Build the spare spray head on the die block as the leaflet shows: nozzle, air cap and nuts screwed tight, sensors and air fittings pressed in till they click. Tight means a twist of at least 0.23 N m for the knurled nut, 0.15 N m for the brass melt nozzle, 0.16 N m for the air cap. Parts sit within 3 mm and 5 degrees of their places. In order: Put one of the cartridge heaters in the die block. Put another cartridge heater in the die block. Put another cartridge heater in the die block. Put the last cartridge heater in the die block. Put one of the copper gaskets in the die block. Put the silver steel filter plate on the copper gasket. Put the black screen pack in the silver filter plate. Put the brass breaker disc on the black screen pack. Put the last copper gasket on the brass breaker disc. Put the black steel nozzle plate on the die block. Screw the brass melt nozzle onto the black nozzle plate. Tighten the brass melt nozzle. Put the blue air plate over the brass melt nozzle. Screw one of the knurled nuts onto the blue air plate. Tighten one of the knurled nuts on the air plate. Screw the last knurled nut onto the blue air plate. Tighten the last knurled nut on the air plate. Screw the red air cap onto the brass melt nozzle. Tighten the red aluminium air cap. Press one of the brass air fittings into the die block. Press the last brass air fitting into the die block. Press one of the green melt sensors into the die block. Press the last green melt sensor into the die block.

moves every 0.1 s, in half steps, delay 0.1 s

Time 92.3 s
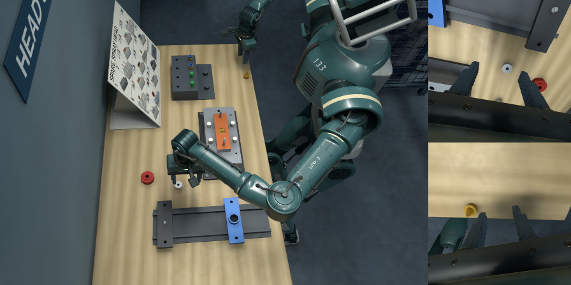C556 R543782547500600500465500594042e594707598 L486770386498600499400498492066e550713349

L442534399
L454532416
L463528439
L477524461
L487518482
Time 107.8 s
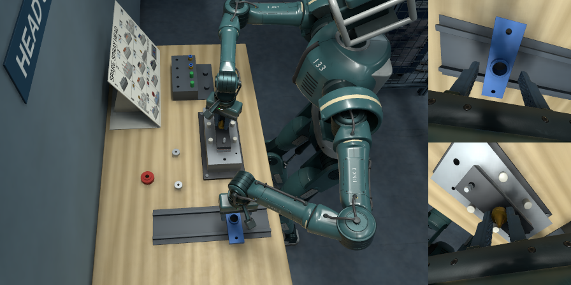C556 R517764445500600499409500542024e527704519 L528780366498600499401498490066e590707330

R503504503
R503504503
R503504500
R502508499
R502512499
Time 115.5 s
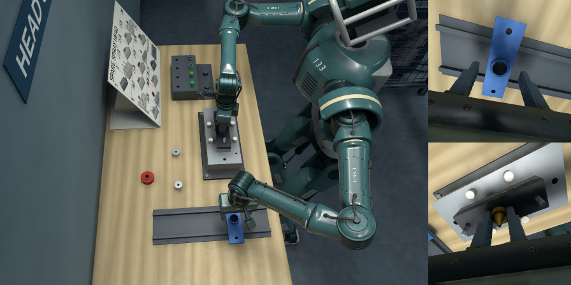C556 R519767445499600500532500595024e527705519 L528780366498600499401498490066e590707330

R502500499500624500500
R502500499500624500500
R502500499500624500500
R502500499500624500500e498494501
R502500499500624500500
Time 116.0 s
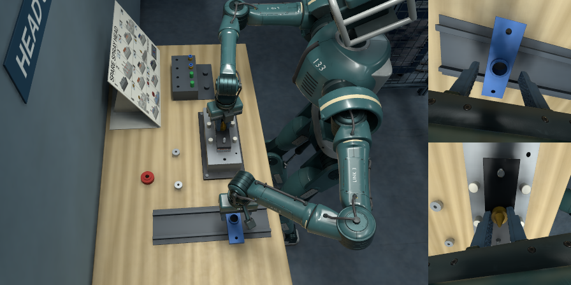C556 R519767445499600501599501513024e527705519 L528780366498600499401498490066e590707330

R502500499500624500500
R502500499500624500500 L500500500
R502500499500624500500
R502500499500624500500
R500500500500626500500
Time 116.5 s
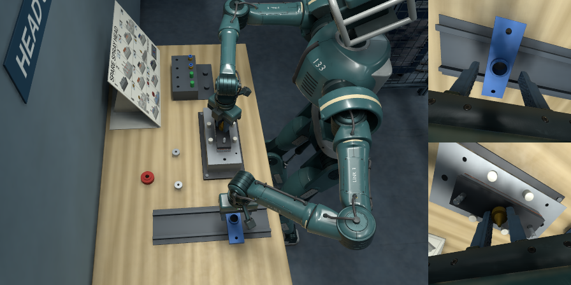C556 R519767444500600501555501417024e527704519 L528780366498600499401498490066e590707330

R500500500500624500500
R502500499500624500500
R500500500500626500500
R500500500500626500500
R500500500500626500500
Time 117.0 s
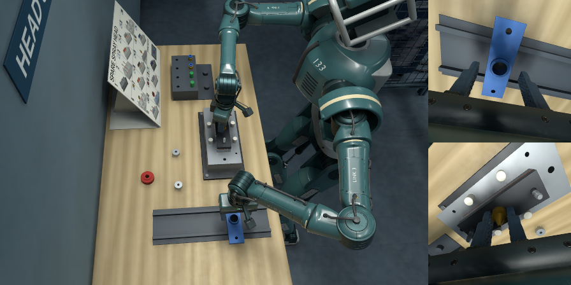C556 R518767444501600500449500414024e527704519 L528780366498600499401498490066e590707330

R500500500500616500500e500492497
R500500500500574500500
R500500500500530500500
hold
hold
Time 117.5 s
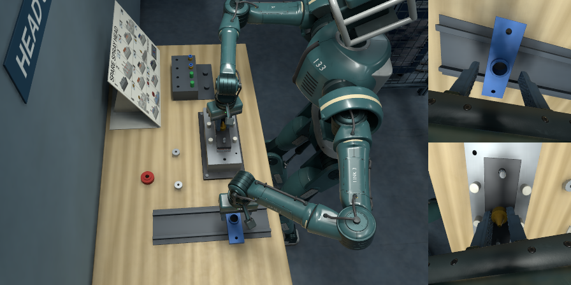C556 R518767444501600500407500464024e527703519 L528780366498600499401498490066e590707330

R500500500500500500515
R500500500500500500509
hold
hold
R500500500500492500500
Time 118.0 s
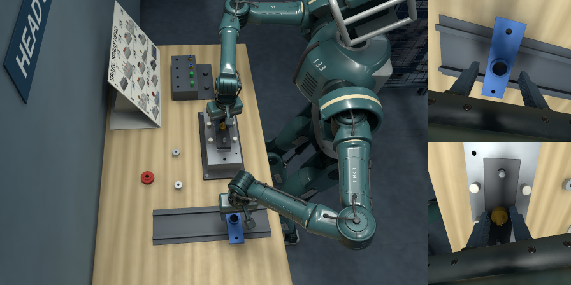C556 R518767444501600500407500464033e527703519 L528780366498600499401498490066e590707330

R500500500500450500500
R500500500500404500500
R500500500500380500500
R500500500500376500500
R499500498500376500500
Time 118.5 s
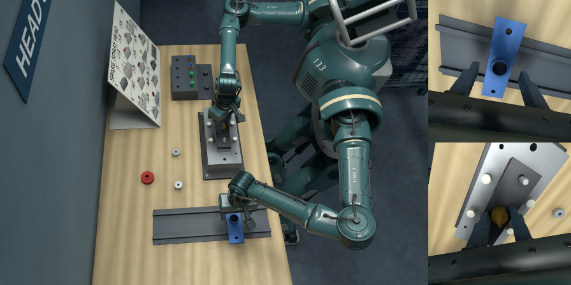C556 R518767444501600500449501414033e527704519 L528780366498600499401498490066e590707330

R499500498500376500500
R502500499500376500500
R502500499500376500500
R500500500500376500500
R500500500500376500500
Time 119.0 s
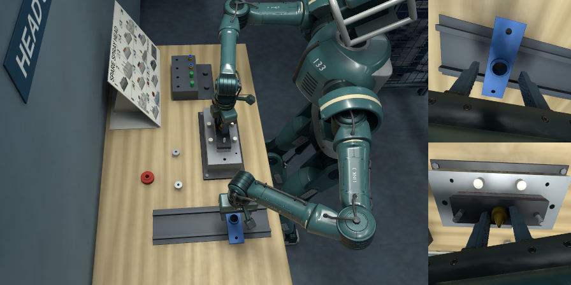C556 R519767444500600501555501417033e527704518 L528780366498600499401498490066e590707330

R500500500500376500500
R502500499500376500500
R502502499500376500500
R501502502500376500500
R501500502500376500500
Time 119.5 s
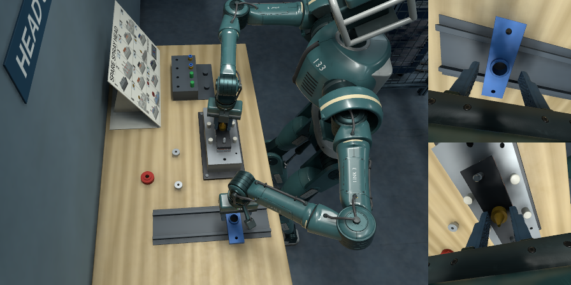C556 R520767444499600501599501513033e527704518 L528780366498600499401498490066e590707330

R501500502500374500500
R500500500500376500500
R501500502500376500500
R501500502502376499500
R500500500502376499500
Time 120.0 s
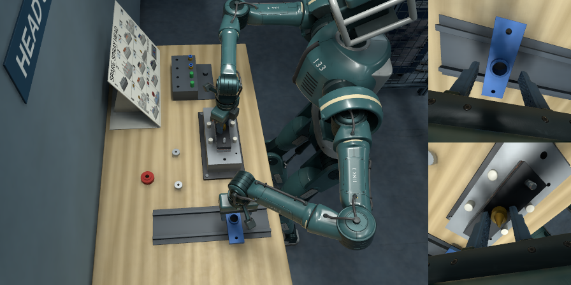C556 R519767445499600500532501595033e527704519 L528780366498600499401498490066e590707330

R500500500500374500500
R500500500499382498467
R500500500500426500500
R500500500500470500500
hold
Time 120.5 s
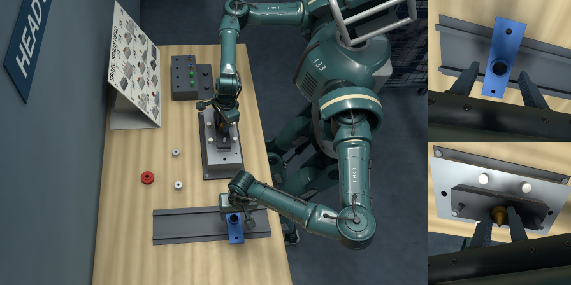C556 R518767445500600499446500584024e527705519 L528780366498600499401498490066e590707330

R500500500500508500500
R500500500500550500500
R500500500500596500500
R500500500500620500500
R500500500500624500500
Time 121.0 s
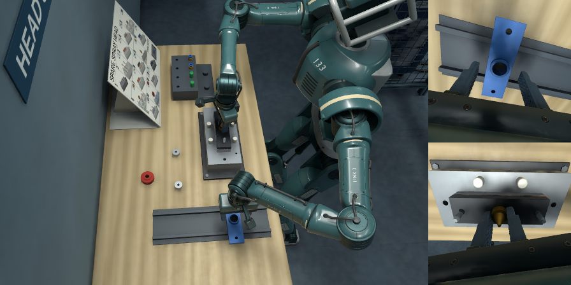C556 R519767445500600499488501599024e527705519 L528780366498600499401498490066e590707330

R500500500500624500500
R500500500500624500500
R500500500500626500500
R500500500500624500500
R500500500500624500500
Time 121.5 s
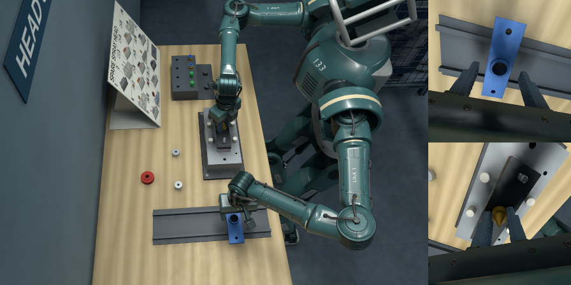C556 R520767445499600500584501554024e527705519 L528780366498600499401498490066e590707330

R500500500500624500500
R501500502500626500500
R501500502500626500500e498494501
R501500502500624500500
R501500502500624500500
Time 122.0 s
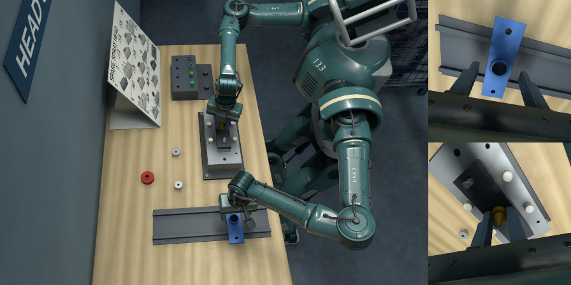C556 R519767444500600501585501448024e527704519 L528780366498600499401498490066e590707330

R501500502500624500500
R500500500500624500500
R500500500500624500500
R502500499500624500500
R502500499500624500500
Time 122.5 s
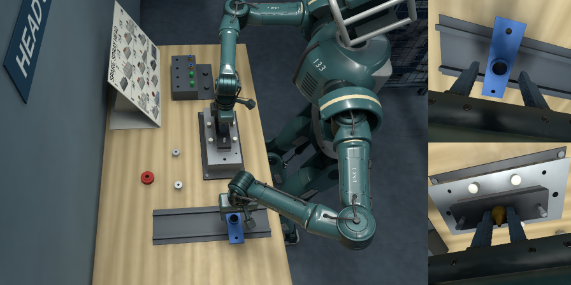C556 R518767444500600501491501400024e527704519 L528780366498600499401498490066e590707330

R502500499500624500500
R502500499500624500500
R502500499500616500500
R502500499500576500500
hold
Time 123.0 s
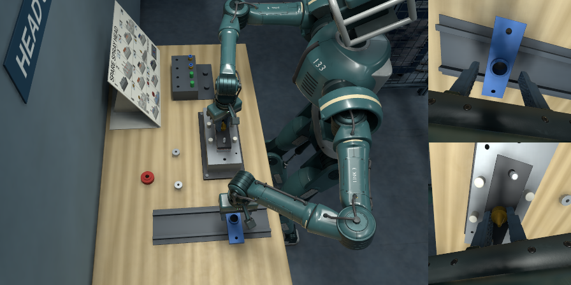C556 R518767445501600500409501459024e527704519 L528780366498600499401498490066e590707330

hold
hold
R500500497500500500515
R500500497500500500509
hold
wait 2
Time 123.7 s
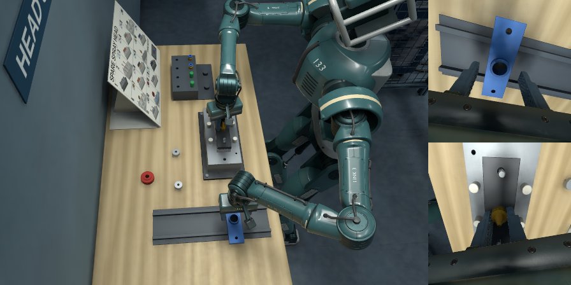C556 R518767445501600500406501465024e527704519 L528780366498600499401498490066e590707330

hold
hold
hold
R500500500500472500500 L500510500
R500500500500426500500 L500528500
R500500500500390500500 L500540500
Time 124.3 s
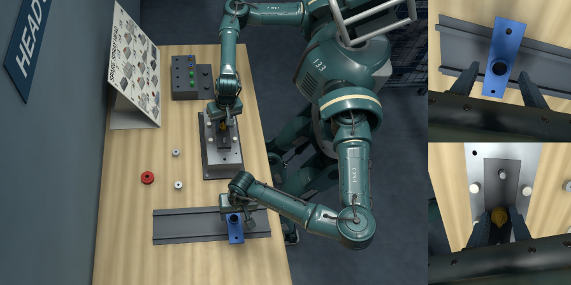C556 R518767444501600500412501452033e527704519 L528781366498600499401498490066e590707330

R500500500500376500500 L498538501
R500500500500376500500 L500526503500500500460
R500500500500376500500 L501512502500500500460
R499500498500376500500 L500504500498500501460
R499500498500374500500 L500500500500500500460
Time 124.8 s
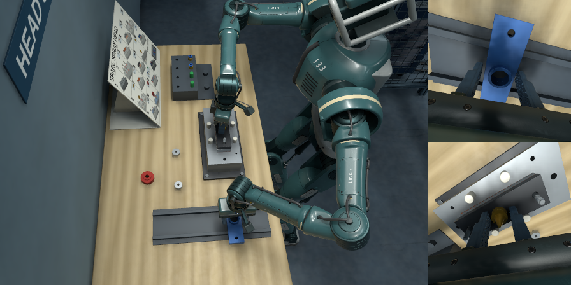C556 R519767444500600501502501400033e527705519 L528788366498600499401498490048e588709330

R502500499500376500500 L500500500500500500490
R502500499500376500500 L500500500500500500490
R501500502500374500500 L500500500500500500490
R501500502500376500500
R500500500500376500500
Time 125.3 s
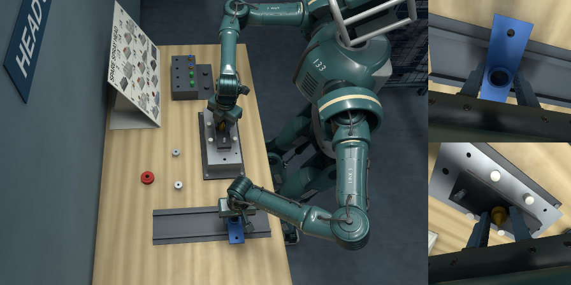C556 R520767444499600501591501459033e527705519 L528788366498600499401498490047e588709330

R500500500500376500500
R500500500500376500500
R500500500500376500500
R500498500500376500500
R500500500502376499500
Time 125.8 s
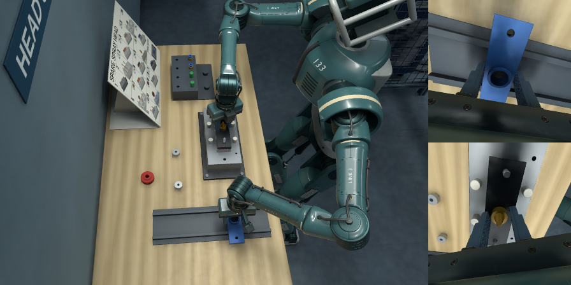C556 R519767445499600500577501564033e527705519 L528788366498600499401498490047e588709330

R501500502502376499500
R500502500500374500500
R500500500500402500467
R500500500500450500500
hold
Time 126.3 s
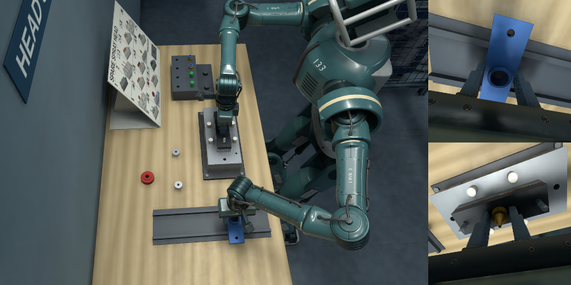C556 R519767445500600500489500599025e527705519 L528788366498600499401498490047e588709330

hold
R500500500500526500500
R500500500500570500500
R500500500500604500500
R500500500500616500500
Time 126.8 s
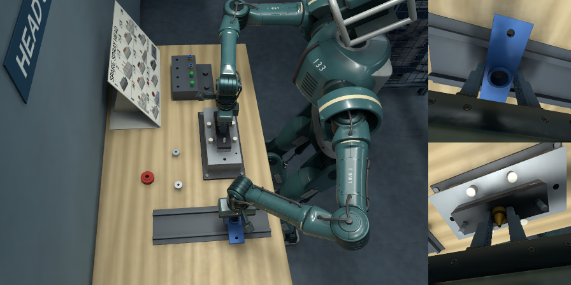C556 R519767445500600500519500598024e527705519 L528788366498600499401498490047e588709330

R500500500500618500500
R500500500500618500500
R500500500500618500500
R498500501500618500500
R498500501500618500500e498492501
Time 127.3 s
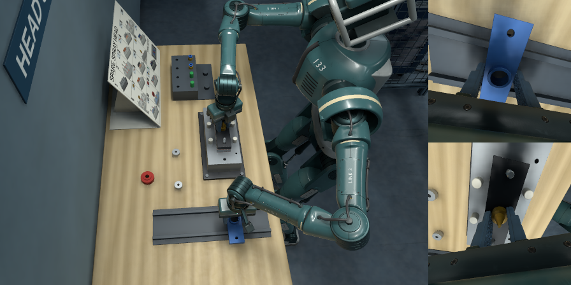C556 R520768445500600500595500532024e527705519 L528788366498600499401498490047e588709330

R498500501500618500500
R498500501500618500500
R500500500500616500500
R500500500500618500500
R500500500500618500500
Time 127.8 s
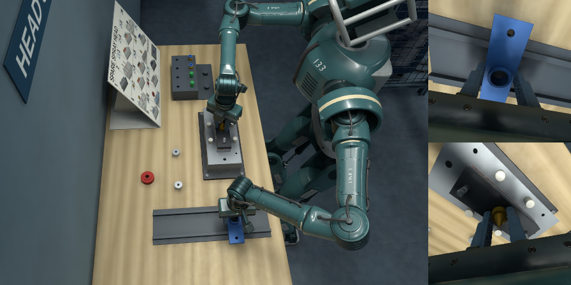C556 R519768444500600500574500433024e527704519 L528788366498600499401498490047e588709330

R500500500500618500500
R500500500500616500500
R500500500500618500500
R500500500500618500500
R500500500500618500500
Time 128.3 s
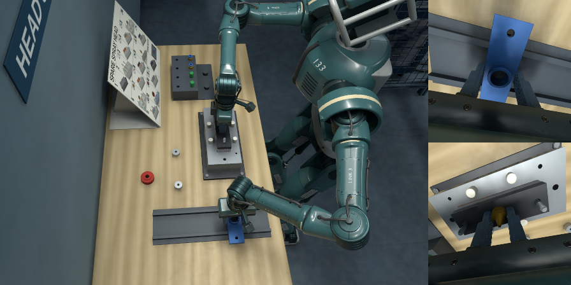C556 R518768444500600500478500402024e527704519 L528788366498600499401498490047e588709330

R500500500500618500500
R500500500500594500500
R500500500500552500500
hold
hold
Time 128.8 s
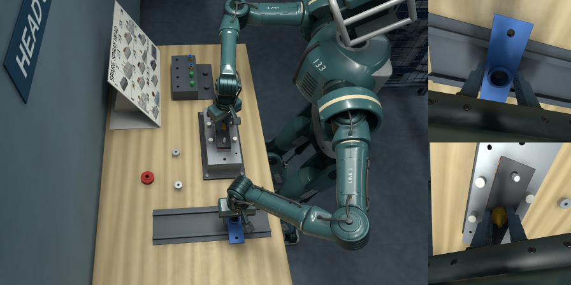C556 R518768444500600500418500442024e527704519 L528788366498600499401498490047e588709330

hold
R500500500500522500500
R500500500500540500500
R500500500500532500500
hold
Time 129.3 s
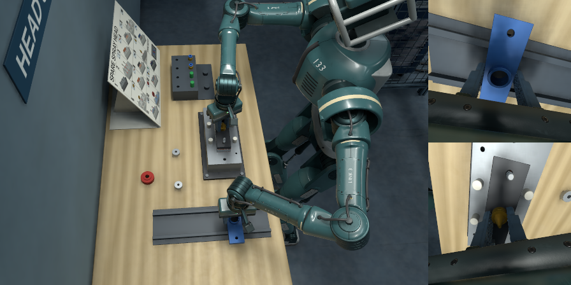C556 R518768444500600500410500456024e527704519 L528788366498600499401498490047e588709330

R500500500500506500500
hold
hold
R500500500500502500515 L500480500
R500496500500502500509 L500458503
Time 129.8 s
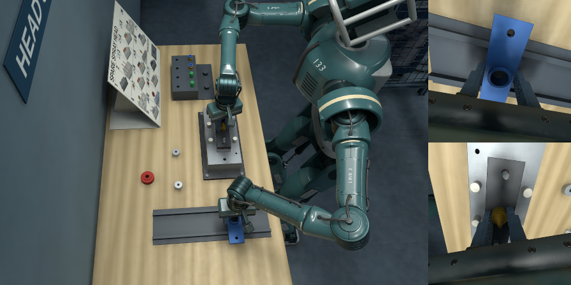C556 R518768444500600500409500458025e527704519 L528788366498600499401498490047e588709330

R501480502 L495428510
R501462502 L494410518
R498452510500500500500 L495408531
R494454524500494500500 L495420546
R482470553500470500500 L494436563
